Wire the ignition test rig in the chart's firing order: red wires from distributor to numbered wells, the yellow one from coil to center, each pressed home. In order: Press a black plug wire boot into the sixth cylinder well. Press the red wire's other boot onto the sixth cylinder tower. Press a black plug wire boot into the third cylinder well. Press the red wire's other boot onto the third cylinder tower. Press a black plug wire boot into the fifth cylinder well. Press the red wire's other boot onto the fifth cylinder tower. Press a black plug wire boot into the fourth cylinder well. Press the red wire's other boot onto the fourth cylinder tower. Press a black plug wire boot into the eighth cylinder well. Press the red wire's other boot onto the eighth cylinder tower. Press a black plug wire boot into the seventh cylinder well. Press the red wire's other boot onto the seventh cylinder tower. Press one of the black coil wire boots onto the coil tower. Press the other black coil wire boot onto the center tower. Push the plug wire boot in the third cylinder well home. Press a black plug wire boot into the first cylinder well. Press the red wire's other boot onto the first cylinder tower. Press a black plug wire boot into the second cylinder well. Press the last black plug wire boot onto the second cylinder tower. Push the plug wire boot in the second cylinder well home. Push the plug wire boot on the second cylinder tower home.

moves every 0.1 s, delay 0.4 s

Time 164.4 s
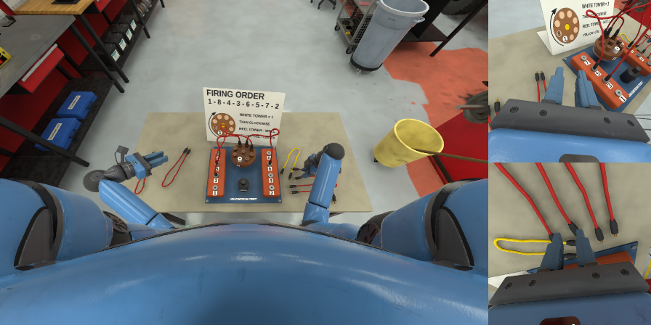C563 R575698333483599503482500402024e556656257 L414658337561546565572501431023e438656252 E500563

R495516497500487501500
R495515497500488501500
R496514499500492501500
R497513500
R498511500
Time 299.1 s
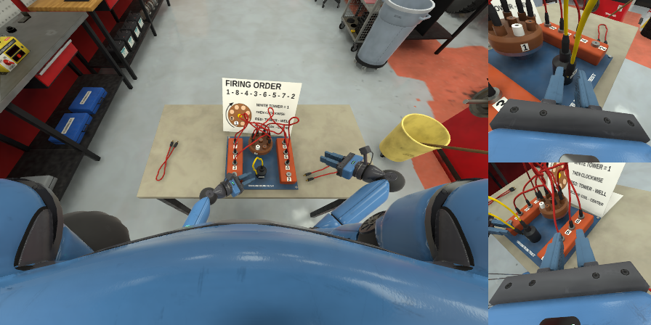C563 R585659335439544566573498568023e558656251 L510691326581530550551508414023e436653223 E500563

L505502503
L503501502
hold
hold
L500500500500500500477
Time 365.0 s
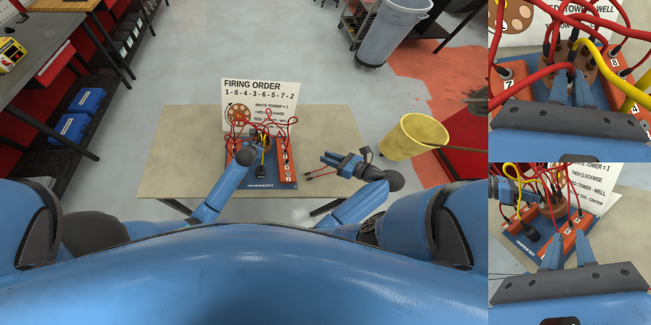C563 R585659335439545566573498568023e558656251 L517680367530565570592501460014e453655260 E500563

L499506500
L500505498
L503504498
L503503501
L502504503
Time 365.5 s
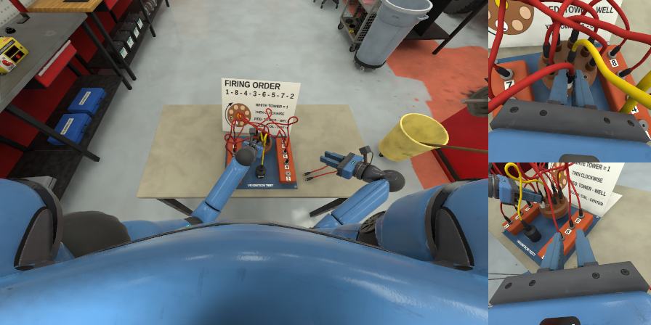C563 R585659335440544566573498568023e559656252 L517680368530565570592501460014e454655262 E500563

L501506502
L501509501
hold
hold
L501508501
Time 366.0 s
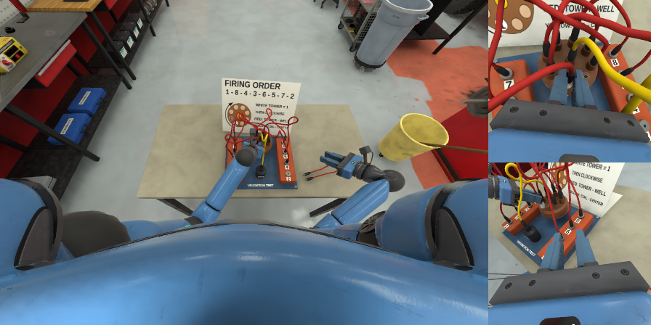C563 R585659335440544566573498568023e559656252 L517680368529565570592501460014e454655262 E500563

hold
L501507501
L501501501
L501495501
L502493501
L502493502
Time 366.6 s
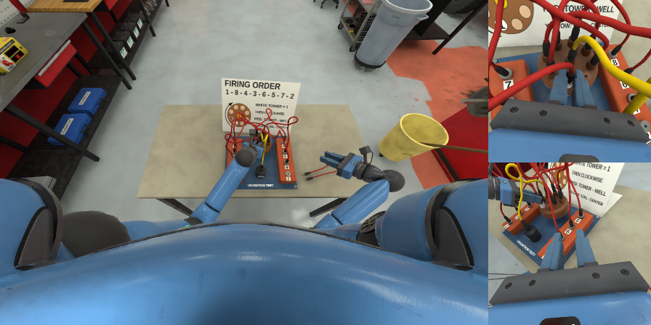C563 R585659335440544566573498568023e559656252 L517681368530564571592501460014e454655261 E500563

L501497502
L501501503
L500503502
L498504501
L501504500
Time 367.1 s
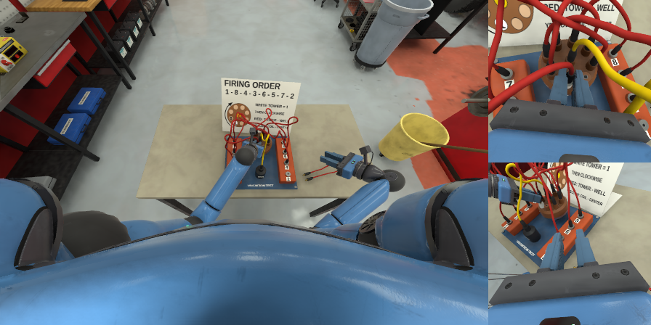C563 R585659335439544566573498568023e559656252 L517680367529566569592501460014e454655261 E500563

L503504500
L503503502
L502504505
L501506504
L501509502
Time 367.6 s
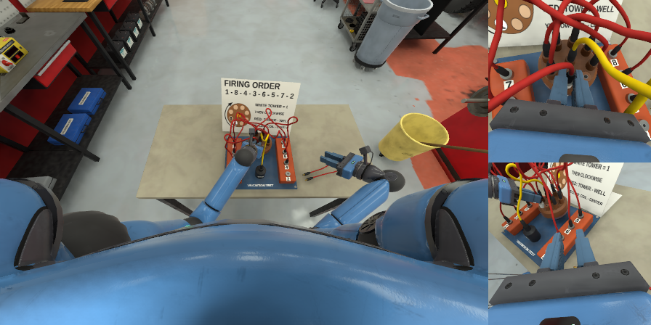C563 R585659335439544566573498568023e558656251 L517680367529565570592501460014e453655261 E500563

hold
L501508502
hold
hold
L501510502
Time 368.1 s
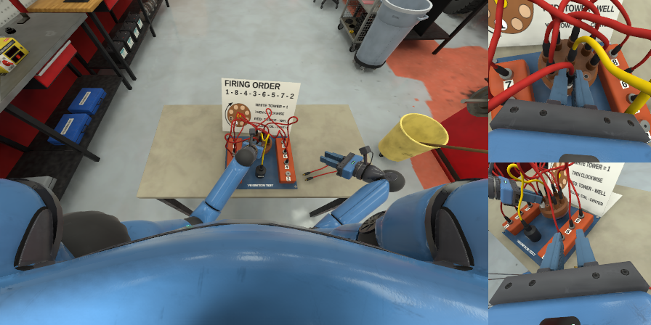C563 R585659335440544566573498568023e559656252 L517681368529565570592501460014e454655262 E500563

L501512502
L501513502
L500511501
L500512501
hold
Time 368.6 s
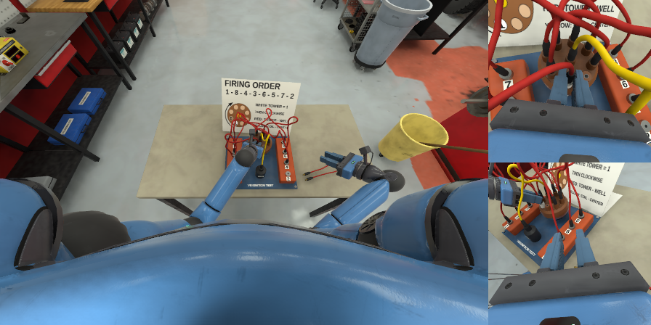C563 R585659335440544566573498568023e559656252 L517681368530564570592501460014e454655262 E500563

hold
L500506501
L500501501498500501515
L501500501498500501509
hold
hold
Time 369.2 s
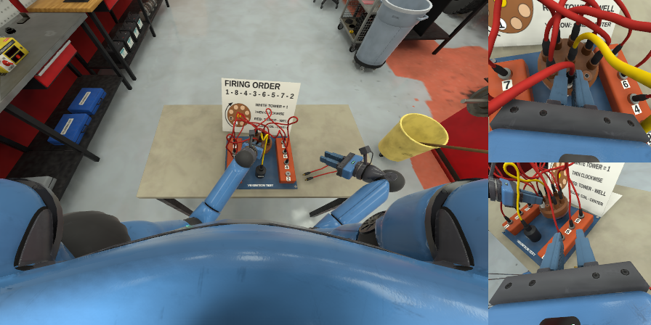C563 R585659336440544566573498568023e559656252 L517682368530564571592501460014e454655261 E500563

hold
L500500500
L500499500
L500495500
L500491500
